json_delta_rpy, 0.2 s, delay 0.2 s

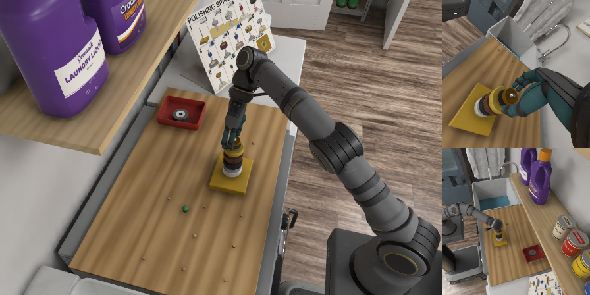R 487 -222 186, 0 -1 -100, 26 97 -1, 43, tips 13 12 104, 20 66 105, 5 67 105. Base. Camera 391 407 902, 13 -63 -76, -97 -23 3

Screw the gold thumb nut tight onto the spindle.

{"arm": {"grip": 0.52, "thumb": {"thumb_x": -0.4, "thumb_y": 1.4, "thumb_z": 0.0}, "index": {"index_x": -0.7, "index_y": -1.0, "index_z": 0.0}, "middle": {"middle_x": 0.0, "middle_y": -1.4, "middle_z": 0.0}}}
